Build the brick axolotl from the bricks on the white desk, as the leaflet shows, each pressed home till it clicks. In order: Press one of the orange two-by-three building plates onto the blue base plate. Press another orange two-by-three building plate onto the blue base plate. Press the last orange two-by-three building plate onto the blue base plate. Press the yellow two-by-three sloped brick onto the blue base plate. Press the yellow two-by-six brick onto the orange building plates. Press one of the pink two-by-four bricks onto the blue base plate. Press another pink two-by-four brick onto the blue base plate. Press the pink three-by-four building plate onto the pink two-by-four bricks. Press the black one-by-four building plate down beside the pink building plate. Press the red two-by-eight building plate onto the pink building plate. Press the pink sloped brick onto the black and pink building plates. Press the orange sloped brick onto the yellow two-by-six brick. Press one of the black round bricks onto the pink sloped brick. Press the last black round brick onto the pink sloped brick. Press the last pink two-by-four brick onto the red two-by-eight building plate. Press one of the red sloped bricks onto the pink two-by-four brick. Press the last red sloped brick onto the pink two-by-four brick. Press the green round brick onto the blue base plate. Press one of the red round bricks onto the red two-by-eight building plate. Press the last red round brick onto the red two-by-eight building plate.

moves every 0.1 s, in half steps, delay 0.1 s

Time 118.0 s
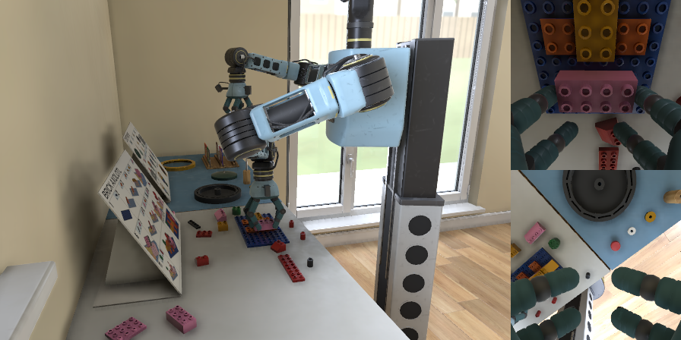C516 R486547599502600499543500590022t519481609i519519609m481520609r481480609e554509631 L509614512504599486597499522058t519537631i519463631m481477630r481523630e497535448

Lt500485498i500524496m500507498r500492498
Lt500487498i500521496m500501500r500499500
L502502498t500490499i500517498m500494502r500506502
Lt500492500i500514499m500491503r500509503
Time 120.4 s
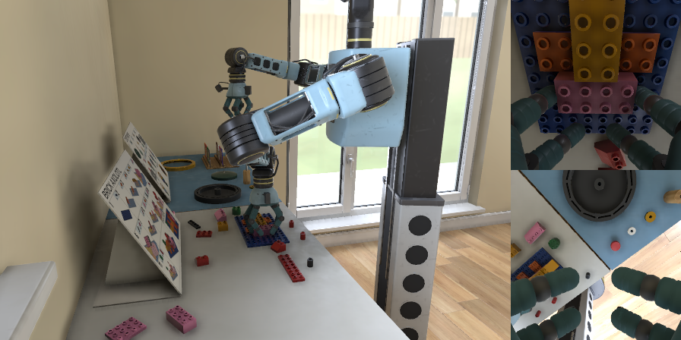C516 R486547599502600499543500590022t519481609i519519609m481520609r481480609e554509631 L509618514503599489597500523058t518537631i519463631m481480629r481520629e497537449

Lt500492499i500514498m500498500r500502500
Lt500488499i500519497m500506499r500494499
Lt500485498i500522496m500511497r500489497
Lt500494499i500510499m500504499r500496499
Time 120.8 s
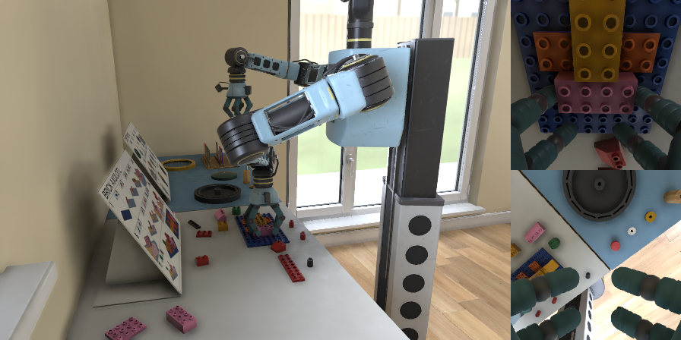C516 R486547599502600499543500590022t519481609i519519609m481520609r481480609e554509631 L509618514503599489597500523058t518537631i519463631m481478629r481522629e497537449

Lt500501500i500499500m500494501r500505501
Lt500503500i500497500m500490502r500510502
Lt500505500i500495500m500489501r500511501
Lt500512500i500489500m500479501r500522501
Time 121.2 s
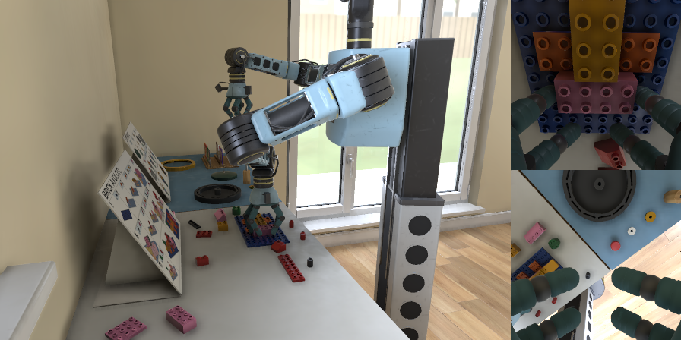C516 R486547599502600499543500590022t519481609i519519609m481520609r481480609e554509631 L509618514503599489597500523063t518539631i519460631m481475630r481524630e497537449

Lt500509500i500491500m500481501r500520501
Lt500503500i500497500m500485501
L500498498
L500490498m500496500
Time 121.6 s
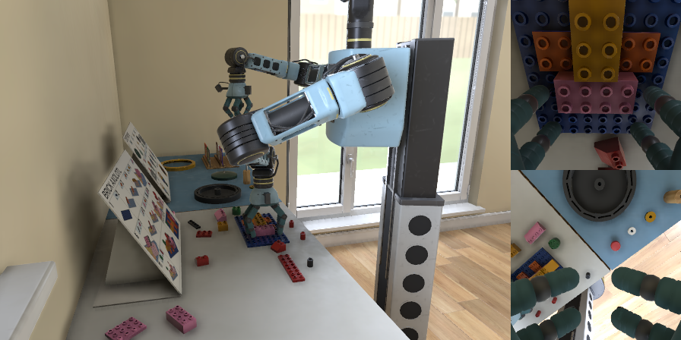C516 R486546599502600499543500590022t519481609i519519609m481520609r481480609e554509631 L509618514503599489597500523079t518548631i519453631m481457631r481543631e497537449

L500478498r500502500
L502468498
L502464498t500498500i500502500m500503500r500497500
L502472498498500500500t500488500i500512500m500512500r500488500
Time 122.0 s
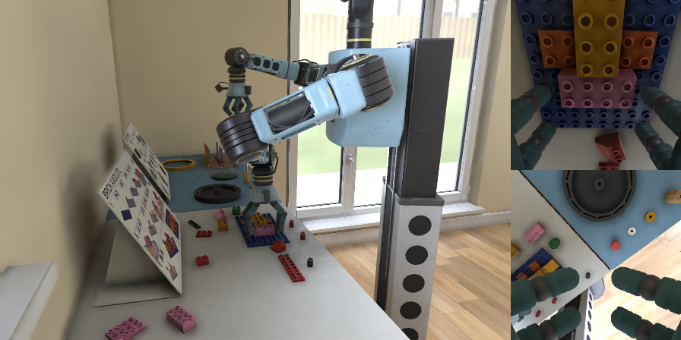C516 R486547599502600499543500590022t519481609i519519609m481520609r481480609e554509631 L509615514503599489597500523076t518546631i519454631m481454631r481545631e497535448

L502482498496500498500m500512500r500488500
L502494500t500488500i500512500m500512500r500488500
L502500500t500488500i500512500m500512500r500488500
L502504498t500488500i500512500m500512500r500488500
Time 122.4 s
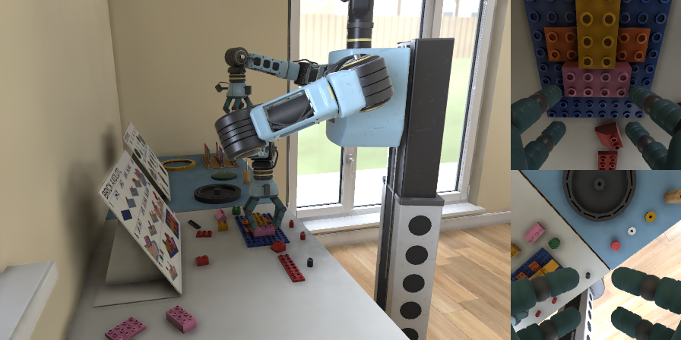C516 R486547599502600499543500590022t519481609i519519609m481520609r481480609e554509631 L509612514503599487597500524051t518533631i519466631m481467631r481533631e496534449

L502506498t500488500i500512500m500512500r500488500
L502510498t500489500i500512500m500512500r500488500
L502512498t500495498i500507498m500507498r500493498
L502514498t500498500i500502500m500502500r500499500
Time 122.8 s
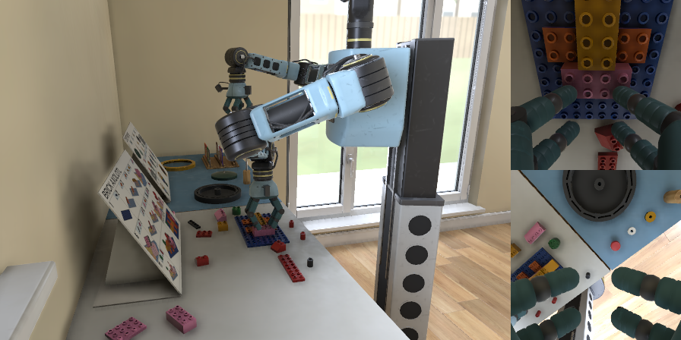C516 R486546599502600499543500590022t519481609i519519609m481520609r481480609e554509631 L509613514504599487597500523023t518519631i519479631m481480631r481519631e496535449

L504518498t500495499i500507498m500507498r500493498
L504520498t500486495i500520493m500520492r500480492
L502520496t500480491i500530485m500531484r500469484
L498524496t500481491i500528485m500527484r500473484
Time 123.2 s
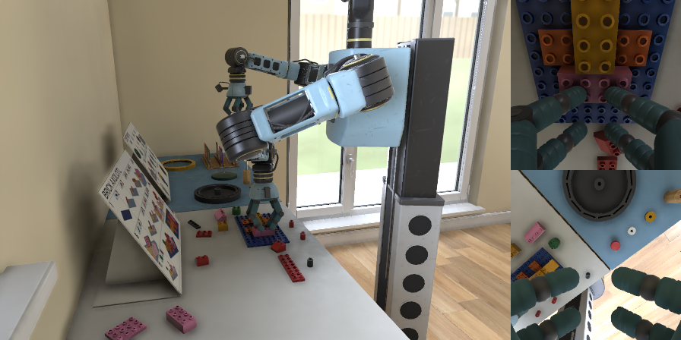C516 R487546599502600499543500590022t519481609i519519609m481520609r481480609e554509631 L509615514503599487597500523007t518511628i519488628m481493627r481507627e497535449

L500528496t500487495i500521490m500514493r500486493
L499530494t500491497i500516494m500509496r500491496
L501532492t500495498i500510496m500505498r500495498
L499534492t500497500i500507498m500502500r500498500
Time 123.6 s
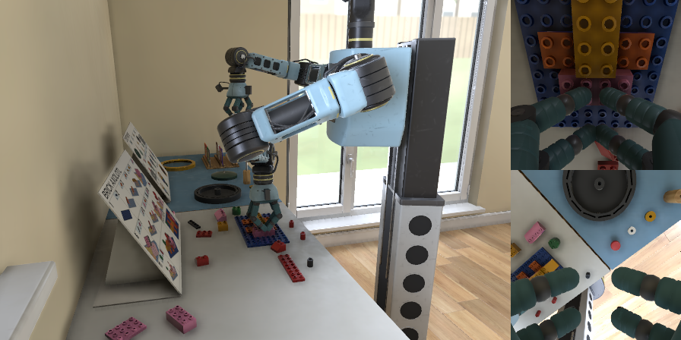C516 R487546599502600499543500590022t519481609i519519609m481520609r481480609e554509631 L509616514503599489597500523006t518511628i519489628m481494627r481506627e497536449

Lt500498500i500505499m500500501r500500501
L500518496m500501500r500499500
L500498498t500497501i500507499m500504498r500496498
L500486498i500508499
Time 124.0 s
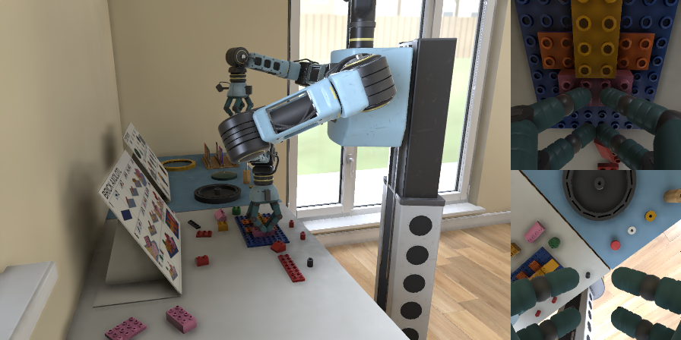C516 R487546599502600499543500590022t519481609i519519609m481520609r481480609e554509631 L509616514503599489597500523006t518511627i519488627m481493628r481507628e497536449

L500480498i500506499m500503498r500497498
L502478498t500498500i500503499m500500499r500500499
L504478498t500499500i500501500m500498501r500502501
L504480498t500504501i500496501m500493502r500507502
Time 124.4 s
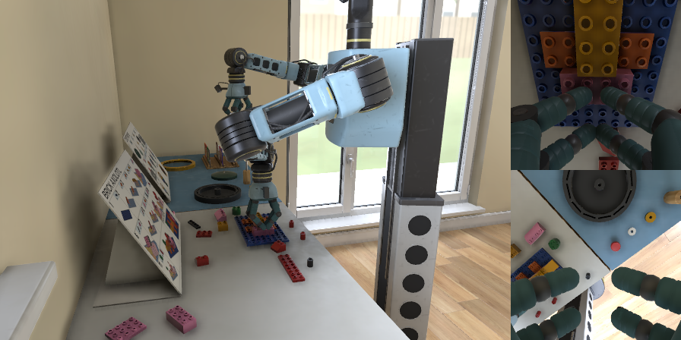C516 R486547599502600499543500590022t519481609i519519609m481520609r481480609e554509631 L508613514504599487597499523006t518511629i519489629m481493627r481507627e496535449

L502480498t500518502i500482503m500479504r500521504
L500486500t500531502i500468503m500466504r500534504
L500492500t500529501i500469502m500468502r500532502
Li500479500r500522500
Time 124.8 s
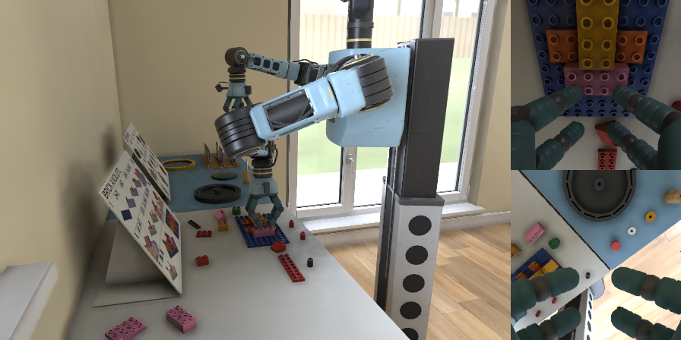C516 R486546599502600499543500590022t519481609i519519609m481520609r481480609e554509631 L509610514504599487597500524048t519533632i519469632m481470632r481530632e496533449

L502498498t500508499i500490499m500489499
hold
hold
L496480486500498500500t500507500i500492500m500492500r500508500
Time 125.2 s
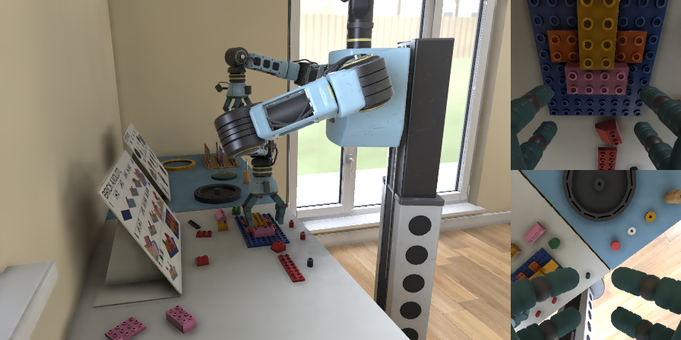C516 R486546599502600499543500590022t519481609i519519609m481520609r481480609e554509631 L509610514504599487597500524075t518546631i519455631m481455631r481545631e496533449

L491462471500494500500t500507500
L475454438500478500500
L461462408500458500500
L446478379498434500500
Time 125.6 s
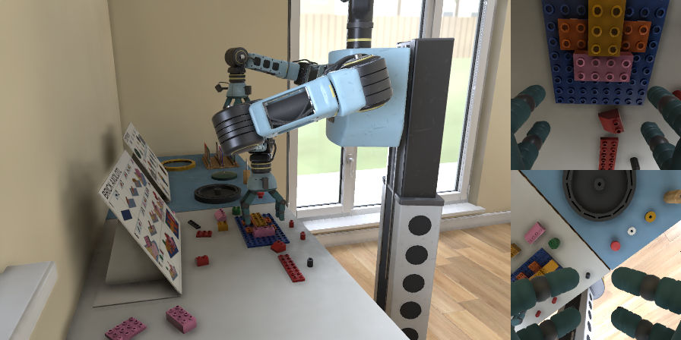C516 R486547600502600499543500590022t519481609i519519609m481520609r481480609e554509631 L506605508504599487595500530088t518552631i519448632m481448632r481552632e495529439

L438490364498416500500
L436498360498406500500
L438500362498400500500
L441500366498398500500
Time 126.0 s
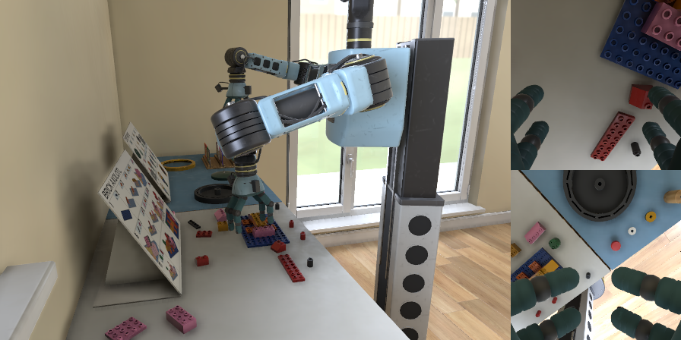C516 R486546599502600499543500590022t519481609i519519609m481520609r481480609e554509631 L496603487510599491571499570089t518553631i519447632m481447631r481553631e501526416

L443500368498398500500
L445502371500398500500
L445502373500398500500
L447502373498398500500
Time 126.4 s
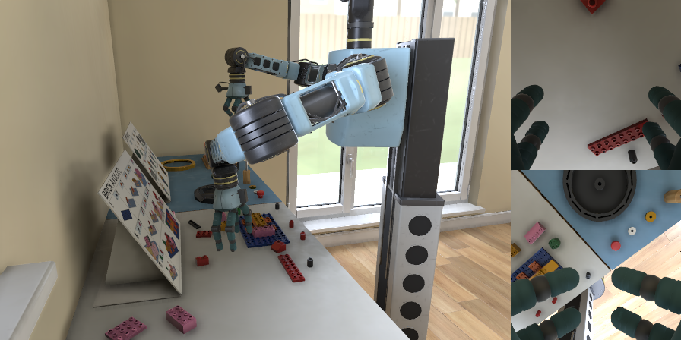C516 R486546599502600499543500590022t519481609i519519609m481520609r481480609e554509631 L487603465514599498520499598089t518553631i519447632m481447631r481553631e512523399

L445500369498398500500
L440500360498400500500
L435500354498404500500
L438506360498416500500
